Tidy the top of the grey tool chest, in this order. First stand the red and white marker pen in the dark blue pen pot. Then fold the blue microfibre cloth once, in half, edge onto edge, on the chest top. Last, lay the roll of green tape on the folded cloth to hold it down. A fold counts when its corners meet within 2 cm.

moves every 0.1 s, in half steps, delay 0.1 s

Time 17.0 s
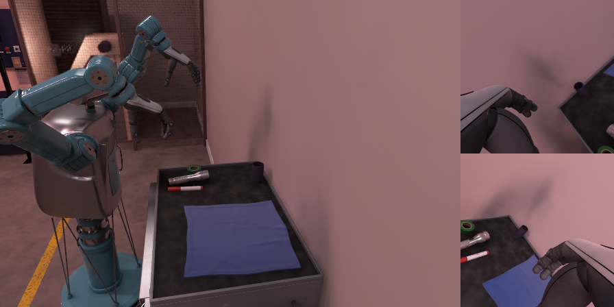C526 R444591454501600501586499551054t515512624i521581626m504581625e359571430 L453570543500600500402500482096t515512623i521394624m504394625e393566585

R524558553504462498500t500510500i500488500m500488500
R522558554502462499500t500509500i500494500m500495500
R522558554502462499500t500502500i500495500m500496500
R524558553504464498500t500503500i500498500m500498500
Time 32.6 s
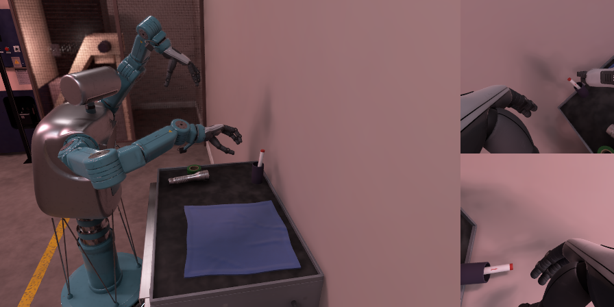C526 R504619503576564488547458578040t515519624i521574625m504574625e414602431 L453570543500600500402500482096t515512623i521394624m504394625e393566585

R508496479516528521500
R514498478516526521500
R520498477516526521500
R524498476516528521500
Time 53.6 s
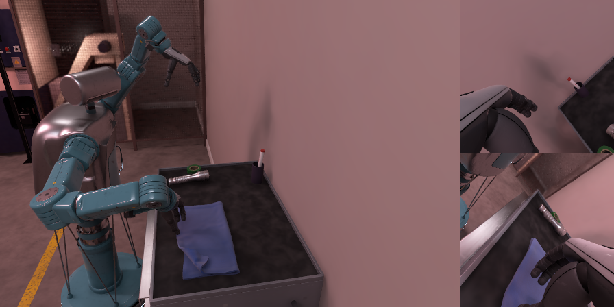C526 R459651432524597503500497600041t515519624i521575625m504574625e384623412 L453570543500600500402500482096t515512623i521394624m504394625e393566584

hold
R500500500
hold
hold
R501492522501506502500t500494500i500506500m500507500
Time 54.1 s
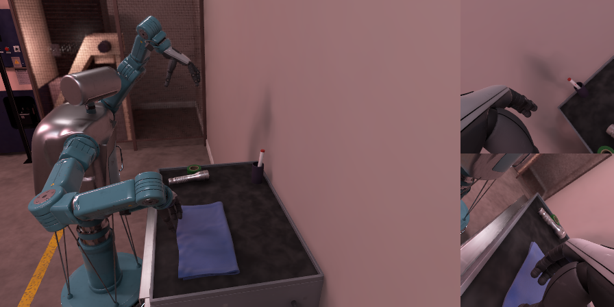C526 R458650432524597503500497600041t515519624i521575625m504574625e384623412 L453570543500600500402500482096t515512623i521394624m504394625e393566584

R503484545504514505500t500488500i500512500m500512500
R503476569505522506500t500484500i500516500m500517500
R502474587506528508500t500482500i500517500m500518500
R503478598509532509500t500485500i500514500m500515500
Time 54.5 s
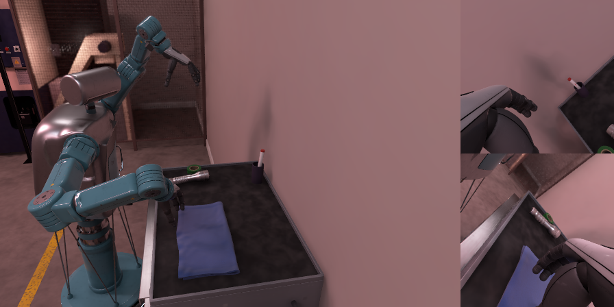C526 R459647440521598502509496599062t515508624i521586625m504585625e384623412 L453570543500600500402500482096t515512623i521394624m504394625e393566584

R502486600511534510500
R502492600509536511500
R502496600509534511500i500501500
R502498600509534509500
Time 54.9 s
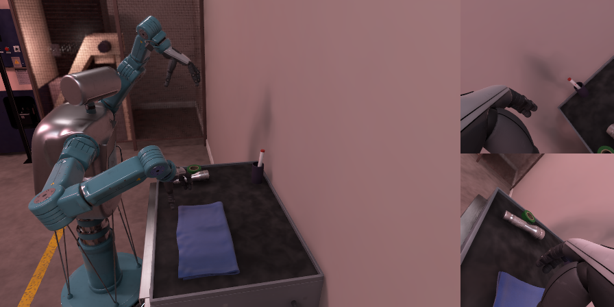C526 R459644461514599503533492594091t515494624i521600625m504600625e385622412 L453570543500600500402500482096t515512623i521394624m504394625e393566584

R504500599510534508500
R504500599510534508500
R503500598509534509500e541458517
R503500598509536511500
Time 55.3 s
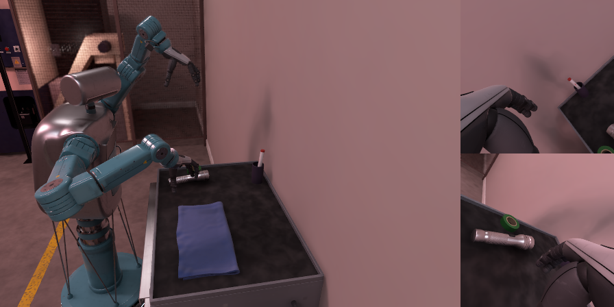C526 R460643485508599507559490580092t515493624i521600625m504600625e392612415 L453570543500600500402500482096t515512623i521394624m504394625e393566584

R503500598509536511500
R503500598510534508500
R503500598510534508500
R503498598509534509500
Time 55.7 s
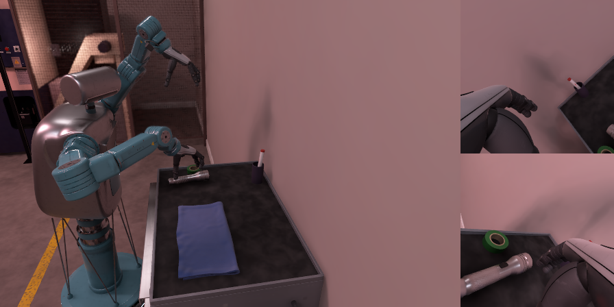C526 R460643503503599511576490565092t515493624i521600625m504600625e401603421 L453570543500600500402500482096t515512623i521394624m504394625e393566585

R504498599509534509500e564436577
R503498602509534509500e561440586
R504500599509532509500e558448592
R501520585507526506500e550466585
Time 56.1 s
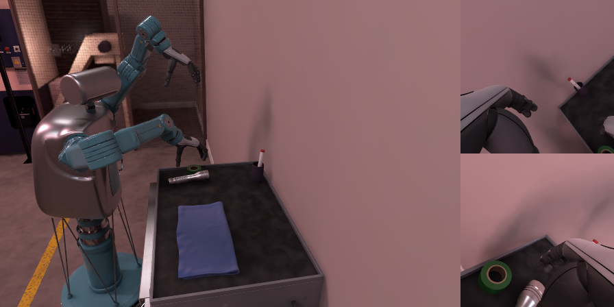C526 R461643527499599517591494541092t515493624i521600625m504600625e417586442 L453570543500600500402500482096t515512623i521394624m504394625e393566585

R501542565506518504500e544490568
R501550535503510503500e532508540
R501542513
R498526501
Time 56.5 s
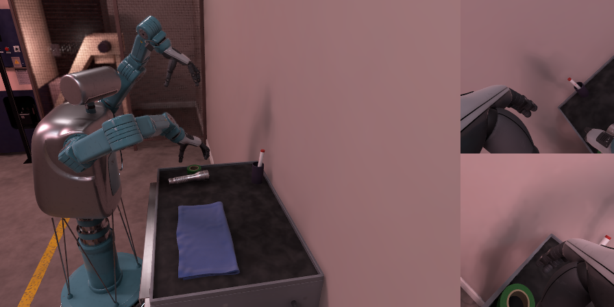C526 R461650538498598520595495531092t515493624i521600625m504600625e423585451 L453570544500600500402500482096t515512623i521394624m504394625e393566585

R500508500
hold
hold
hold
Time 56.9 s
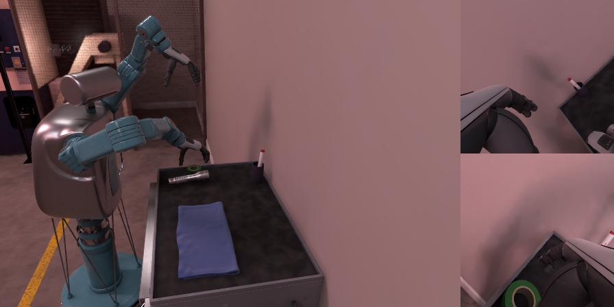C526 R461653539498598520595495531092t515493624i521600625m504600625e424586452 L453570543500600500402500482096t515512623i521394624m504394625e393566584

R500512500t500506500i500494500m500494500
R500524500t500511500i500488500m500488500
R500530500t500512500i500488500m500488500
R501530502t500511500i500489500m500488500
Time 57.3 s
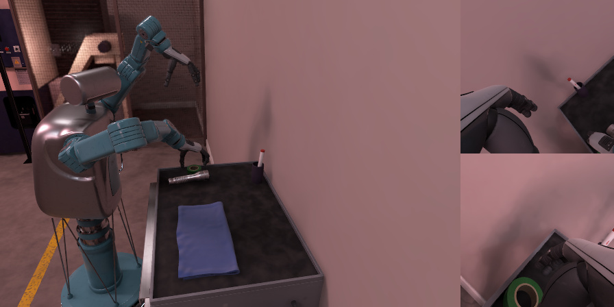C526 R461657539498598520595495531071t515503625i521590625m504590625e426588452 L453570543500600500402500482096t515512623i521394624m504394625e393566584

R500528500t500511500i500488500m500488500
R500524500t500501500i500499500m500499500
R500514500t500505500i500498500m500499500
R498508501t501511499i500495499m500499499
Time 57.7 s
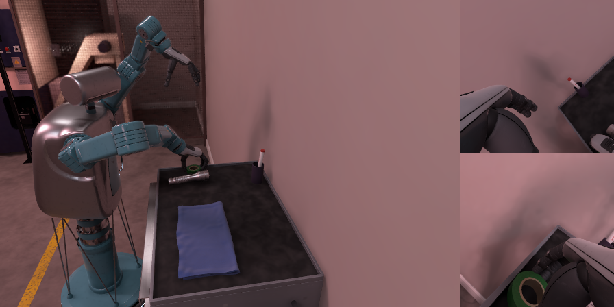C526 R461662539498598520595495531059t515509625i521583626m504584625e427590453 L453570543500600500402500482096t515512623i521394624m504394625e393566584

Rt501517498i500489499m500495499
R500500500
Rt501516498i499488499m500493499
hold
hold
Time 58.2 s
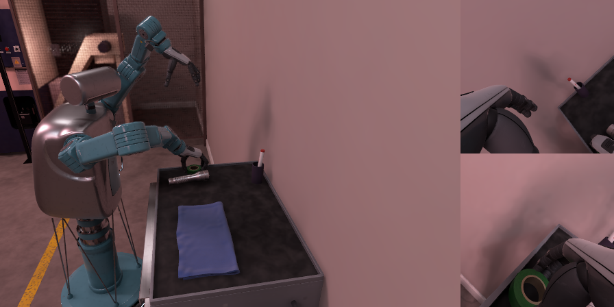C526 R461662539498598520595495531054t515513624i521582625m504582625e427591453 L453570543500600500402500482096t515512623i521394624m504394625e393566584

R500476500
R500452496
R504434476
R509430452e458486447
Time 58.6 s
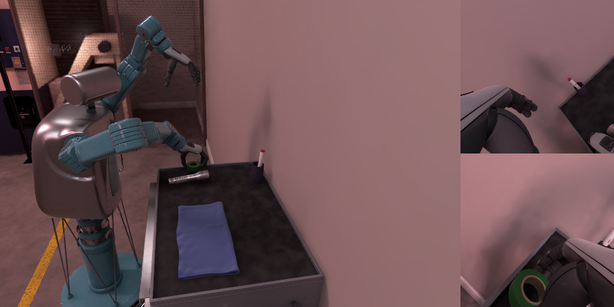C526 R461654537499598520595495531054t515512624i521582625m503582625e423586450 L453570544500600500402500482096t515512623i521394624m504394625e393566584

R512444426e452506428
R515466407e447524417
R517484398e444538416
R516492396e442546421
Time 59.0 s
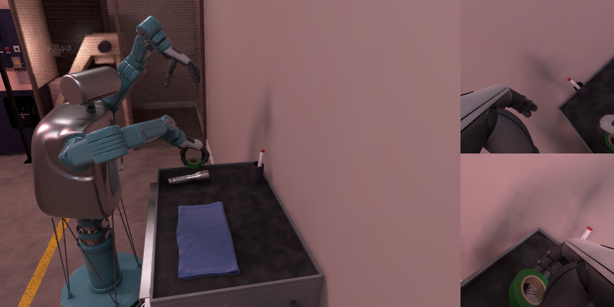C526 R464645519499598521595495531054t515512624i521582625m503582625e412591434 L453570543500600500402500482096t515512623i521394624m504394625e393566585

R515498394e444554431
R518500395e446558439
R518500395t500516498
R518500395
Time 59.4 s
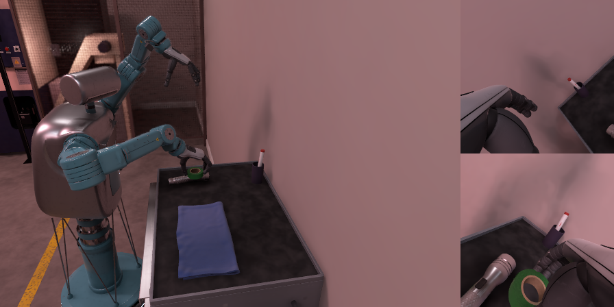C526 R468645496499598521595495530054t515512624i521582625m503582625e400603421 L453570543500600500402500482096t515512623i521394624m504394625e393566585

R518500395
R518500395
R518500395
R518500395
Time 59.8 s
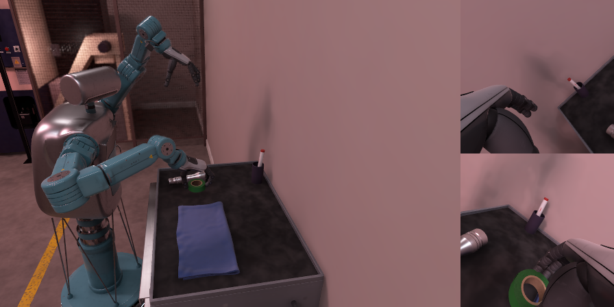C526 R471645474498598521595495530054t515512624i521582625m503582625e391613415 L453570543500600500402500482096t515512623i521394624m504394625e393566585

R518500395500500500500
R518502395
R518506399
R516514405
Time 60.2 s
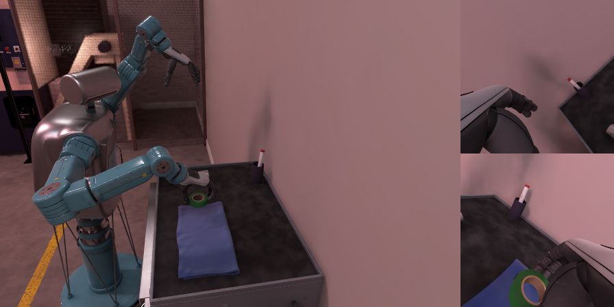C526 R475645452498598521595495530054t515512624i521582625m503582625e387619413 L453570543500600500402500482096t515512623i521394624m504394625e393566585

R513528417
R511540429
R509546448
R508546464
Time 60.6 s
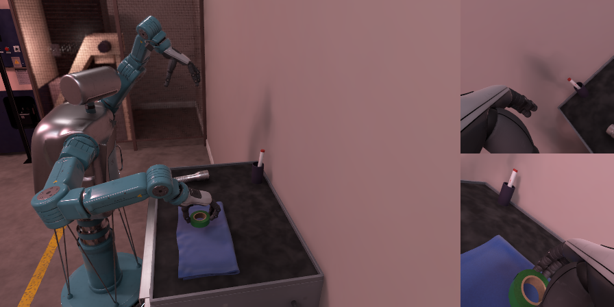C526 R477653437498598521595495531054t515512624i521582625m503582625e386622413 L453570543500600500402500482096t515512623i521394624m504394625e393566585

R502540481
R501530493
R500516500
hold
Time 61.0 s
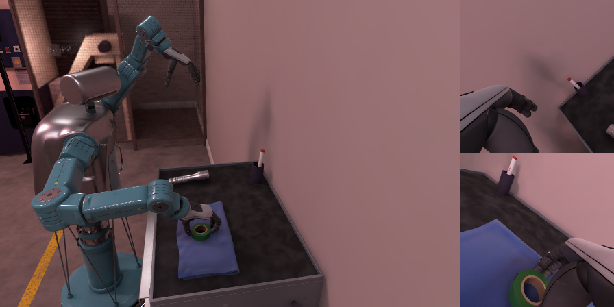C526 R477659434498598521595495530054t515512624i521582625m503582625e385623413 L453570543500600500402500482096t515512623i521394624m504394625e393566585

hold
R500500500
hold
R500498500t500508500i500494500m501497500
R500496500t500501500i500499500m500499500
R500494500t500499500i500501500m500501500
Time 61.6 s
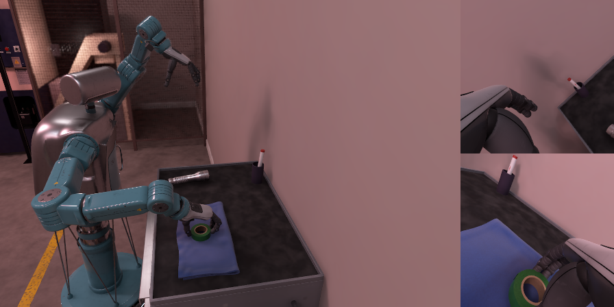C526 R477659434498598521595495530056t515511625i521582625m504582625e385623413 L453570543500600500402500482096t515512623i521394624m504394625e393566585

R500494500t500499500i500502500m500502500
R500488500t500499500i500503500m500503500
R500480500t500498500i500503500m500503500
R500464500t500492500i500508500m500508500
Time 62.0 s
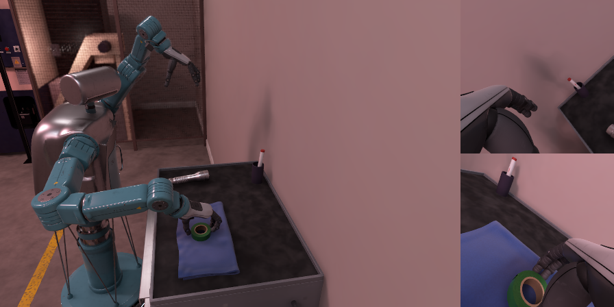C526 R477656434498598521595495530060t515509625i521585625m504585625e385622413 L453570543500600500402500482096t515512623i521394624m504394625e393566585

R500442500t500487500i500512500m500512500
R500422500
R501410502i500505500
R500412500
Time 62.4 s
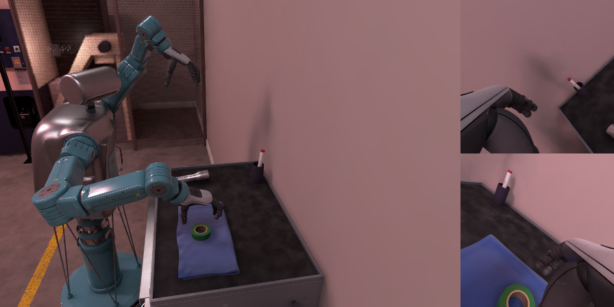C526 R477644434498598521595495530084t515497625i521596625m504596625e387619413 L453570543500600500402500482096t515512623i521394624m504394625e393566585

R500420500
R500442500e511478506
R500472500
hold
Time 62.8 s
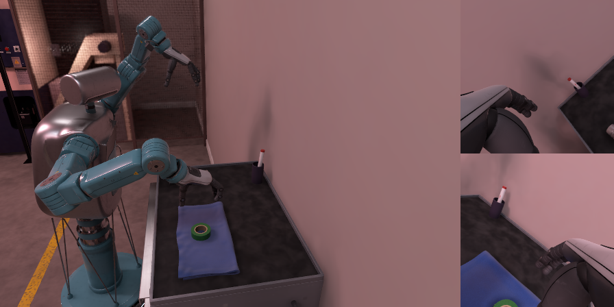C526 R477629434498598521595495530085t515496624i521597625m504597625e390612415 L453570544500600500402500482096t515512623i521394624m504394625e393566585

hold
hold
hold
hold
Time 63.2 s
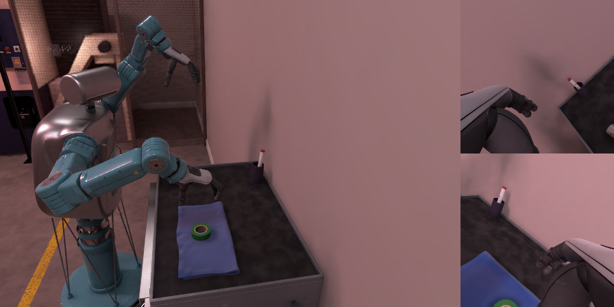C526 R477629434498598521595495530085t515496624i521597626m504597625e390612415 L453570543500600500402500482096t515512623i521394624m504394625e393566585

hold
hold
hold
hold
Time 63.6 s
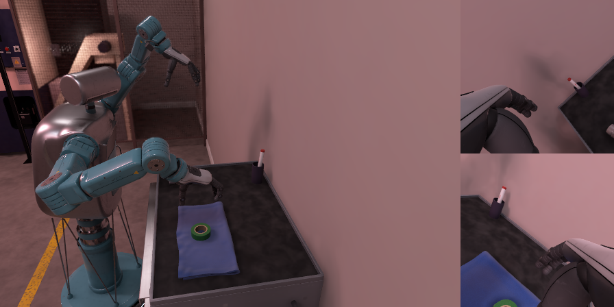C526 R477629434498598521595495530085t515496624i521597626m504597625e390612415 L453570543500600500402500482096t515512623i521394624m504394625e393566585

done
